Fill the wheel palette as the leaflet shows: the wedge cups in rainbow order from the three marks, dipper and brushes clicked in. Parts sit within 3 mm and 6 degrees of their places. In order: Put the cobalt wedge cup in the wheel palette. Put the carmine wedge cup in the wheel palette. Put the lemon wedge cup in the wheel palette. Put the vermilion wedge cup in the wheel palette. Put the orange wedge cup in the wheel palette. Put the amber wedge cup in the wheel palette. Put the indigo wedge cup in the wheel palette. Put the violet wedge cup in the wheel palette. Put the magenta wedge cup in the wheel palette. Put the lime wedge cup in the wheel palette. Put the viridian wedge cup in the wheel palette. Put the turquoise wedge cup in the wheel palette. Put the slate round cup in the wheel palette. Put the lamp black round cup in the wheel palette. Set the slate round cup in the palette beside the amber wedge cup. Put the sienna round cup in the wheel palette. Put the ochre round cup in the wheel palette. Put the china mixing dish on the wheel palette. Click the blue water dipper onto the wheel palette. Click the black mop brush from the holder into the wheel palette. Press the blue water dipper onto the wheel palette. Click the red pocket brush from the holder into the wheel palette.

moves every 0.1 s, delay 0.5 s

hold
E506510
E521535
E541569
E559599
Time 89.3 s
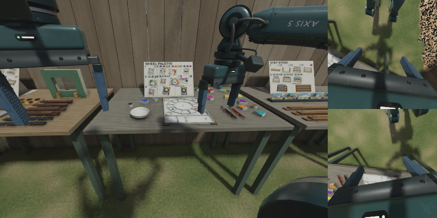C528 R541542337500600500408500462110e602497292 L458525299500600500408500461110e401505264 E477528

E569616
E567612
E554589
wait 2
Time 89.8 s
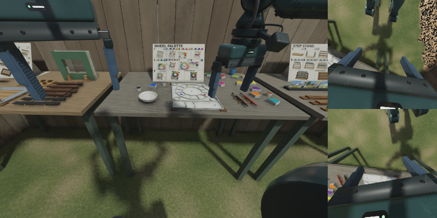C538 R551539334500600500404500471110e607493284 L465522304500600500404500470110e405502274 E483537

hold
hold
hold
hold
hold
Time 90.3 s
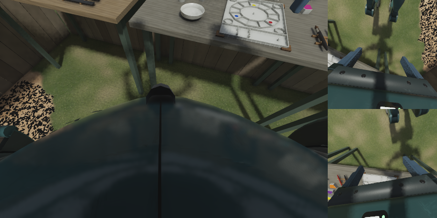C565 R578531322500600500400500499110e618486258 L487514318500600500400500498110e421494306 E499565

hold
B503497498
B509493495
B515488492
B520484489
B524480486
B529476483
B533472480
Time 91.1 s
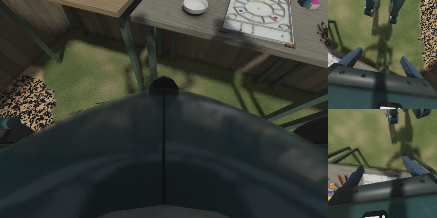C566 R579531322500600500400500500110e618486258 L488514319501600500400501499110e421494307 E500566

B537469478
B540466477
B543464475
B545462473
B546461472
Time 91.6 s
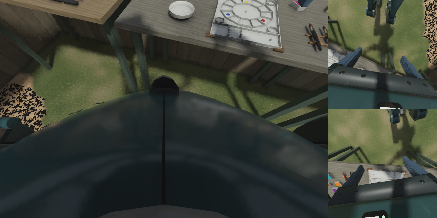C566 R579531322500600500400500500110e616486257 L488514319501600500400501499110e420494305 E500566

B548459472
B548459472
B547460472
B547460472
B544463474
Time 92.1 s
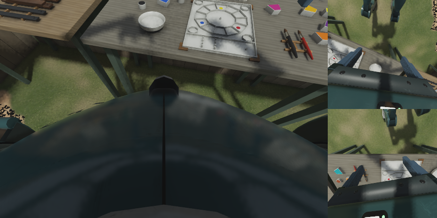C566 R579531321500600500400500500110e616486256 L488514319500600500400500499110e419494304 E500566

B543464475
B540467477
B537469479
B533472480
B528476483
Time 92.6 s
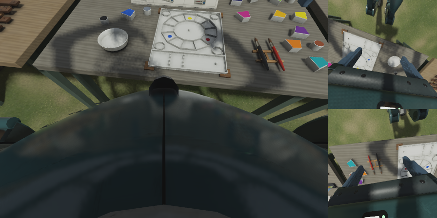C566 R579531322500600500400500500110e616486256 L488514319500600500400500499110e419494304 E500566

B524480486
B519484489
B514489492
B509493495
hold
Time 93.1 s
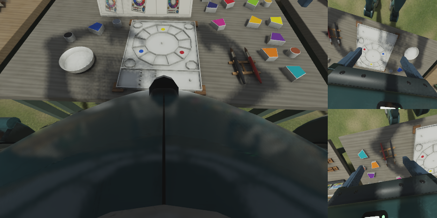C566 R579531321500600500400500500110e616486257 L488514319500600500400500499110e420494305 E500566

hold
hold
hold
hold
E500498
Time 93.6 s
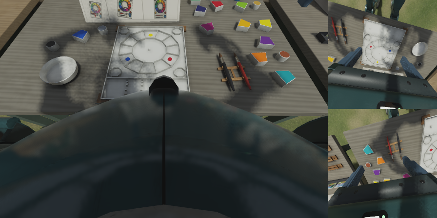C566 R579531322500600500400500500110e618486257 L488514319500600500400500499110e421494307 E500566

E500479
E500449
E500414
E500391
E500386
E500401
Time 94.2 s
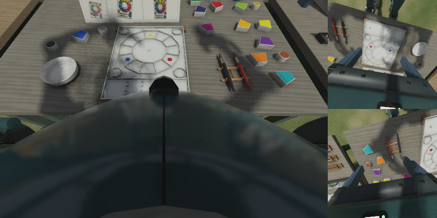C566 R579531321500600500400500500110e618486258 L488514318500600500400500499110e422494307 E500565

E500433
hold
hold
hold
hold
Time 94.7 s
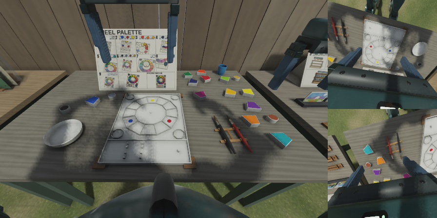C539 R579538314500600500400500500110e618493250 L488521312500600500400500500110e422501301 E500539

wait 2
L494503504500498500460e493498496
L488507509500495500460e485495492
L481512514500491500462e479494488
L475517518500489500500e475494485
L469520523500487500500e473494482
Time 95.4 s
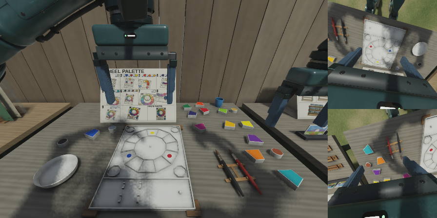C529 R579542313500600500400500500110e618496248 L488525310500600500400500500110e422505299 E500529

L465521526500486500500e473498483
L463523526500485500500
L464525526500485500500
L464526527500484500500
L464524528501484500500
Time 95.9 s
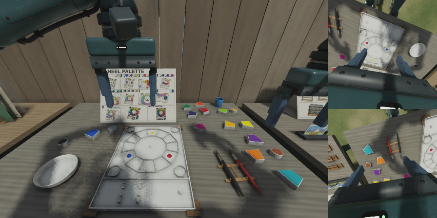C529 R579542312500600500400500500110e618496248 L479531317500600500401500486074e411502293 E500529

L464523528501485500500e484513495
L463523527500485500500
L463524527500485500500
L464524527500485501500
L465524526500485501500
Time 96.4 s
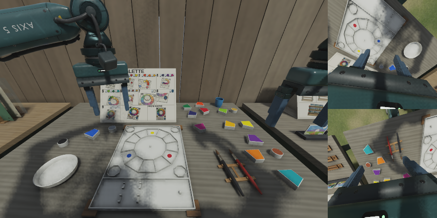C529 R579542312500600500400500500110e618496248 L460543331501600500409500459067e399509290 E500529

L464523527501484500500
L464523527501485500500
L465524526500485500500
L467527524500485501500e500509504
L470530521501486501500
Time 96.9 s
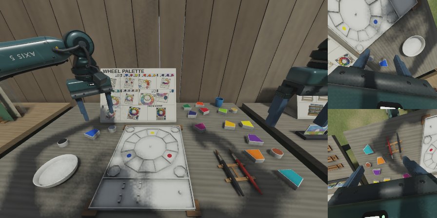C529 R579542312500600500400500500110e618496248 L443554344501600500421500438067e394515288 E500529

L477530518501487500500
L483529514500489500500
L490523510500492500500
L494516506501494500500
L498508503
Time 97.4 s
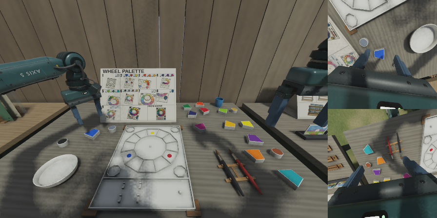C529 R579542312500600500400500500110e618496248 L424568357501600499442500419067e392521290 E500529

hold
hold
L500500500
L500501500
L500504500
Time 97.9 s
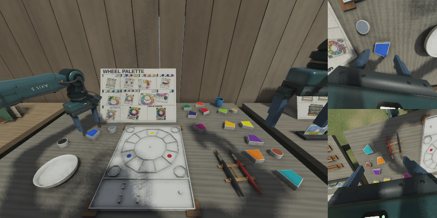C529 R579542312500600500400500500110e618496248 L415581364501600500458501409067e393527292 E500529

L501508500
L501512501
L501515501
L501516500
L501516499
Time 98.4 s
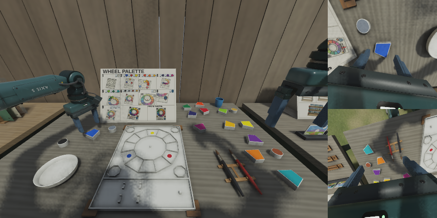C529 R579542313500600500400500500110e618496248 L415582364501600501458501409067e393528292 E500529

L500513500
L500510500
L501506500
hold
hold
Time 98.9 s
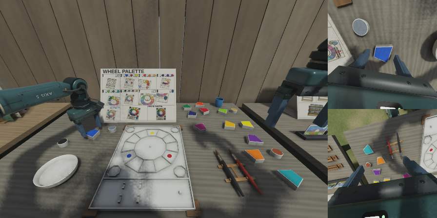C529 R579542312500600500400500500110e618496248 L416590364501600501458501409067e392531293 E500529

hold
L500499500500500500497
hold
L500500500500500500497
hold
L500500500500500500497
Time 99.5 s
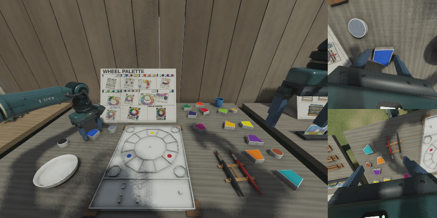C529 R579542312500600500400500500110e618496248 L416593364501600501458501409067e392532293 E500529

hold
L500500500500500500497
hold
L500500500500500500497
hold
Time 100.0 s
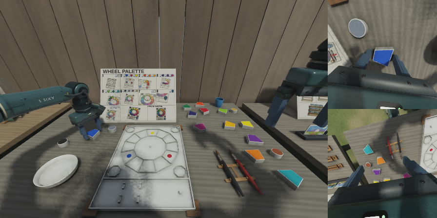C529 R579542312500600500400500500110e618496248 L416593364501600501458501409058e392532293 E500529

L500500500500500500497
hold
L500500500500499500497
hold
L500500500500500500497
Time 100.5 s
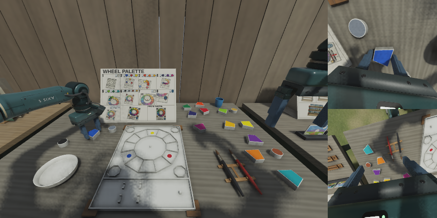C529 R579542312500600500400500500110e618496248 L416592364501600501458501409052e392532293 E500529

hold
L500500500500500500497
hold
hold
hold
L500492500
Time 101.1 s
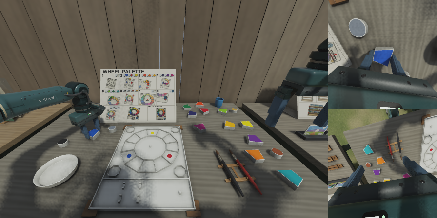C529 R579542312500600500400500500110e618496248 L416592364501600501458501409046e392532293 E500529

L501483500
L505474497500502500500
L512473492500505500500
L524480485500510500500
L535491479499514501500
L541498476499516500500
L542500475500516500500
L541499475500516500500
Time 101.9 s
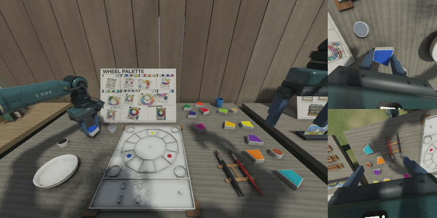C529 R579542312500600500400500500110e618496248 L418585364501600501457501410046e392530293 E500529

L540499475500517500500
L541499475500517499500
L543499475499516499500e511494507
L542500475499515500500
L539501477500514500500
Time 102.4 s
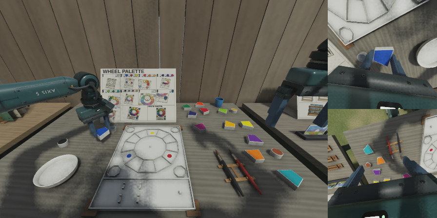C529 R579542313500600500400500500110e618496248 L437581352500600501435500424046e392527292 E500529

L531508481500509500500
L523515486
L512518493
L504515498
L500509500
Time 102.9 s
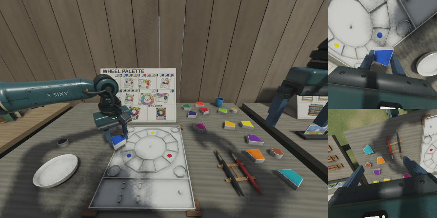C529 R579542312500600500400500500110e618496248 L460581338500600501414500448046e398524296 E500529

hold
hold
L500500500
hold
L500501499
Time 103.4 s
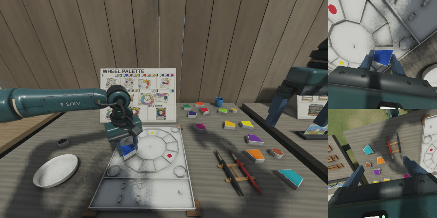C529 R579542313500600500400500500110e618496248 L467588334500600500413500451046e401526298 E500529

L500503498
L499503498500499500500
L499503499
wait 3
L501500499
L501501499
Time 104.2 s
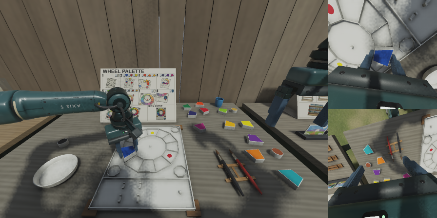C529 R579542312500600500400500500110e618496248 L466589334500600500413500450046e401527298 E500529

L501503499
L500504500
L500506500
L499507500
hold
hold
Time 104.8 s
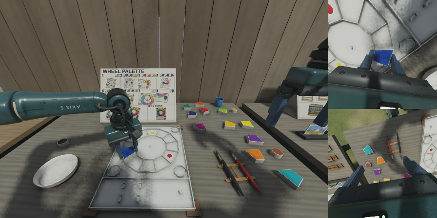C529 R579542313500600500400500500110e618496248 L467589333500600500413500450046e401527298 E500529

hold
hold
L500502499
L500499499
hold
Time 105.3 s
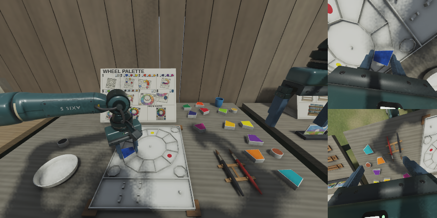C529 R579542313500600500400500500110e618496248 L467590334501600501413501450046e400528299 E500529

L500499500
hold
hold
hold
L501500501
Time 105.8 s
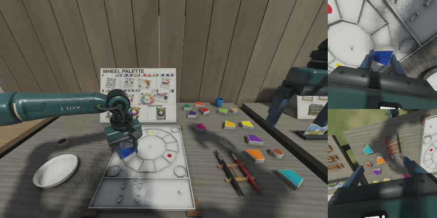C529 R579542312500600500400500500110e618496248 L467590333500600500413500450046e400527298 E500529

hold
L500501500
L500502500
L500503500
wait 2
L500500500
L500499500
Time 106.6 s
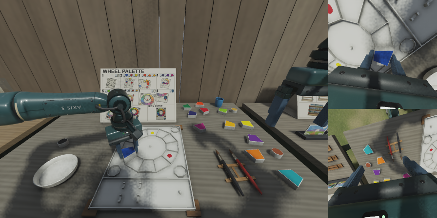C529 R579542313500600500400500500110e618496248 L467590334500600500413500450046e401527299 E500529

L499499501
L499499502
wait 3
L500501500
L500502500
L500503499
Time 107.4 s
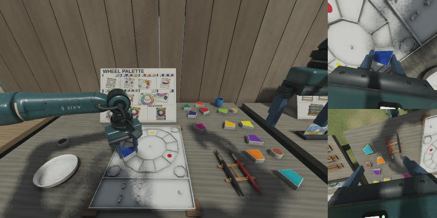C529 R579542313500600500400500500110e618496248 L466590334500600500413500450046e401528299 E500529

L500503499
hold
L500503499
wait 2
L500502499499500499512
L500501499
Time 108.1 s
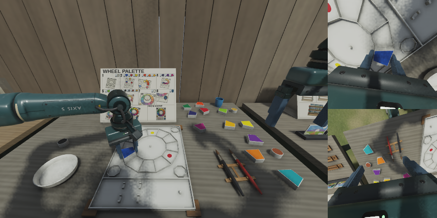C529 R579542313500600500400500500110e618496248 L466591334500600501413500450046e401528299 E500529

hold
hold
hold
L500498501e501495500
L500492500
L500483500
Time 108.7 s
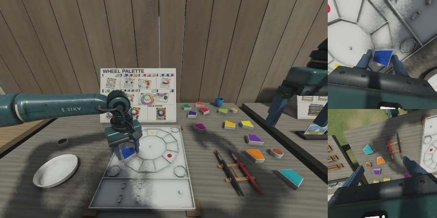C529 R579542312500600500400500500110e618496248 L466591334500600500413500450058e400528299 E500529

L499477499
L499472500
L500475500
L501481501
L501490500
L500496500
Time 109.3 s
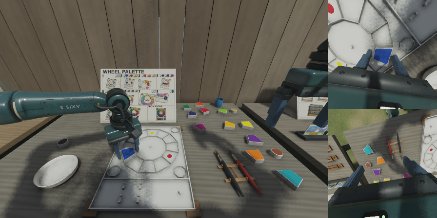C529 R579542313500600500400500500110e618497248 L466588334501600500413500450058e400526298 E500529

hold
hold
L500499499500497500500
L500497498499494500500
L500496496498490500500
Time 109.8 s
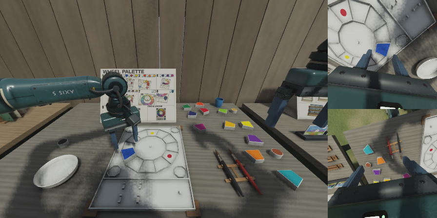C529 R579542312500600500400500500110e618497248 L466577334501600500413501450058e401522297 E500529

L501496495498487500500
L501496494498484500500
L501495493497482500500
L501495493496482500500e500493497
L500495493496482500500
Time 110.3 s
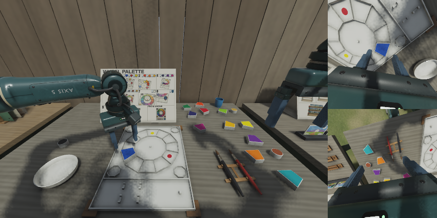C529 R579542313500600500400500500110e618497248 L466576333501600499417500445058e401522297 E500529

L500494493497482500500
L500494492497481501500
L501495492496481501500
L501496493496482501500
L500495494496482501500
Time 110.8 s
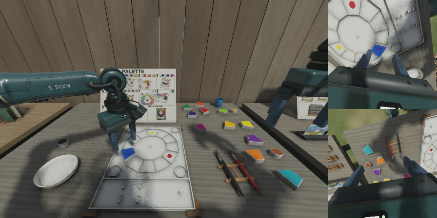C529 R579542312500600500400500500110e618496248 L467574330502600494437496423058e401519296 E500529

L500493493497482501500
L501493493497482502500
L501494494496482502500
L501495494496481502500e501493497
L500495494496482502500
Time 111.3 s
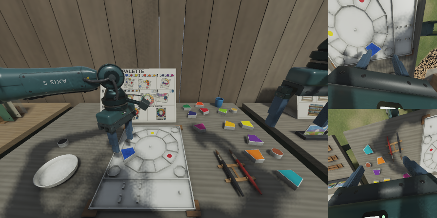C529 R579542313500600500400500500110e618496248 L467571326503599489466490406058e400517295 E500529

L500494493496482502500
L500494493496482503500
L500494493496482503500
L501494492496482503500
L500494492496482503500
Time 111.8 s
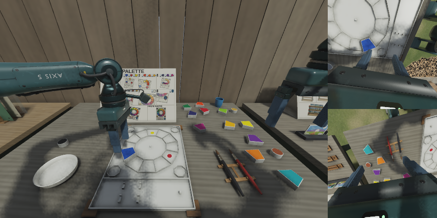C529 R579542312500600500400500500110e618496248 L467567322505599483500483401058e400514293 E500529

L500494492495482504500
L500494493495482504500e502491496
L501494493496483504500
L501494493496483504500
L501495492495482504500
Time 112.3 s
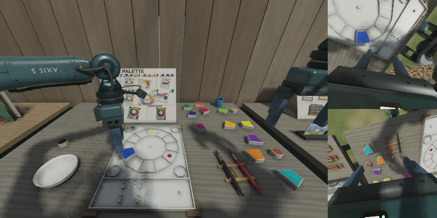C529 R579542313500600500400500500110e618496248 L467564318506597478533477408058e400512292 E500529

L501495493495482504500
L500495493496483505500
L500495493496483505500
L501495493495483505500
L501495493495483505500
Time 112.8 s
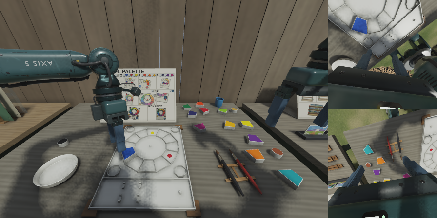C529 R579542313500600500400500500110e618496248 L467561314507596472562474426058e400508290 E500529

L501494493495483506500
L500493493495483506500e502490495
L500494493495483506500
L501494493496483506500
L501494493495483506500
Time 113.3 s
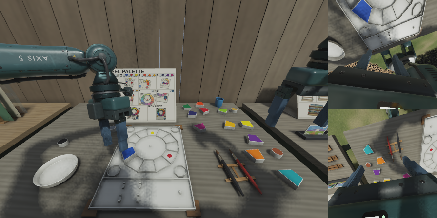C529 R579542313500600500400500500110e618496248 L468558311509594467584475452058e400506288 E500529

L500494493495483506500
L500494493495483507500
L500494493495484507500
L500494493495485506500
L500495494496486505500
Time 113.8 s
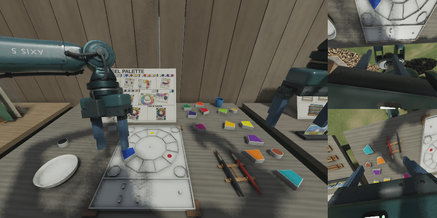C529 R579542312500600500400500500110e618496248 L468555307510592462597483483058e401502286 E500529

L500496495496489505500
L500497497497491504500
L500498498498494503500e503494497
L500499499499497502500
hold
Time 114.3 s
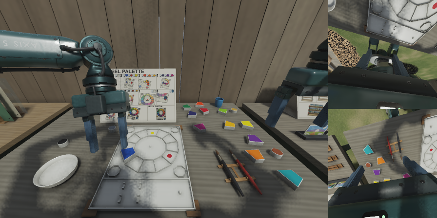C529 R579542312500600500400500500110e618496248 L468552303511589457599494514058e401499284 E500529

L500500500
hold
hold
hold
L493502499500497500500
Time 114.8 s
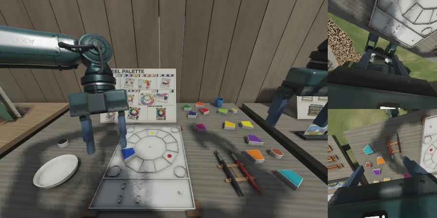C529 R579542313500600500400500500110e618496248 L468551302511588455597501526058e402496282 E500529

L485505498501495501500
L475507496501492503500
L468508494501490504500
L461509493501488504500
L457510492502487504500e463525473
L454511492502486504500
L454512492501485504500e464535471
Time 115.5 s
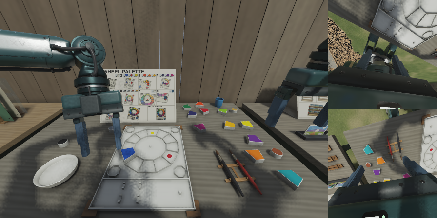C529 R579542312500600500400500500110e618496248 L463553301513589456595502532058e397498279 E500529

L454511492501485504500
L457511493501486504500
L462510493501489504500
L467509494500490503500e486531479
L475507495500492503500
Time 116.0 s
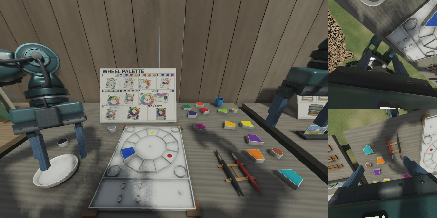C529 R579542312500600500400500500110e618496248 L443557297516591462585506552058e382506267 E500529

L482504497500495502500
L491501499500497501500
L497501500
hold
hold
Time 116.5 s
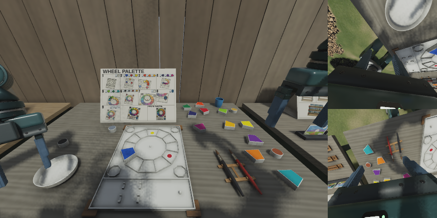C529 R579542313500600500400500500110e618496248 L423563294520592467571510570058e369524252 E500529

L500499500
R500497500e500496500 L500496500e500497501
R500491500e500490500 L500491500e500491501
R500484500e500484500 L500485500e500484500
R500479500e500480500 L500479500e500480500
R500474500e499477500 L500474500e500477501
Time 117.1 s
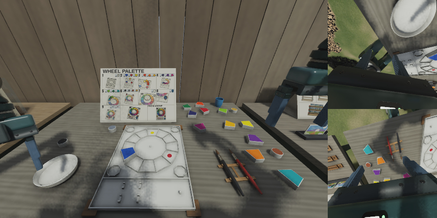C529 R579542313500600500400500500110e618496248 L419563293520593468568511573058e368528249 E500529

R500473500e499476500 L500473500e500476501
R500476500e499477500 L500476500e500477501
R500479500e500478500 L500479500e500478500
R500479500e500478500 L500479500e500478500
R500479500e500479500 L500479500e500478500
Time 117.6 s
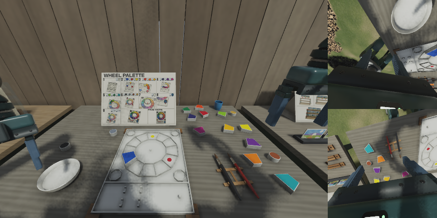C529 R579541313500600500400500500110e618497248 L419563293520593468568511573058e368530249 E500529

R500479500e500479500 L500479500e500479500
R500479500e500479500 L500479500e500479501
R500479500e500479500 L500479500e500479501
R500479500e500479500 L500479500e500479500
R500479500e500479500 L500479500e500479500
